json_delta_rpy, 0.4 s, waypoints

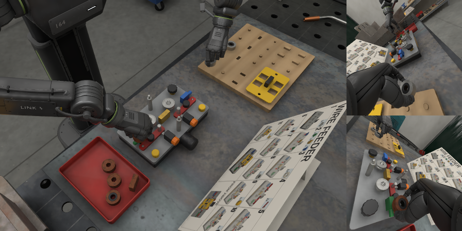R 547 -116 107, 0 0 -100, 62 78 0, 21, tips 13 16 104, 12 61 105, 5 38 53, -8 35 47, -18 35 43. L 480 257 83, -1 0 -100, -45 89 0, 21, tips 13 -16 104, 12 -62 105, 5 -38 53, -9 -35 47, -18 -35 43. Base. Camera 905 -339 778, -41 40 -82, 70 71 0

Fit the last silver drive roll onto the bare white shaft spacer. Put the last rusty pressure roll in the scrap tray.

{"right": {"position": {"x": -13.6, "y": -113.2, "z": -30.0}, "rotation": {"roll": 0.1, "pitch": -0.1, "yaw": -8.3}, "grip": 0.07, "thumb": {"thumb_x": 1.0, "thumb_y": 18.2, "thumb_z": -4.1}, "index": {"index_x": 2.5, "index_y": -18.2, "index_z": -4.8}, "middle": {"middle_x": 0.0, "middle_y": 0.0, "middle_z": -0.1}, "ring": {"ring_x": -0.1, "ring_y": 0.1, "ring_z": -0.3}, "little": {"little_x": 0.5, "little_y": -0.8, "little_z": 0.6}}, "left": {"position": {"x": 21.8, "y": -106.0, "z": 20.0}, "rotation": {"roll": -0.3, "pitch": -0.3, "yaw": -20.8}, "grip": 0.07, "thumb": {"thumb_x": 1.8, "thumb_y": -18.3, "thumb_z": -4.2}, "index": {"index_x": 2.4, "index_y": 17.2, "index_z": -4.7}, "middle": {"middle_x": 0.0, "middle_y": 0.0, "middle_z": -0.1}, "ring": {"ring_x": -0.3, "ring_y": 0.3, "ring_z": 0.1}, "little": {"little_x": 0.7, "little_y": 0.6, "little_z": 0.5}}, "base": {"forward": -0.2, "left": 0.2, "turn_left": 0.0}}
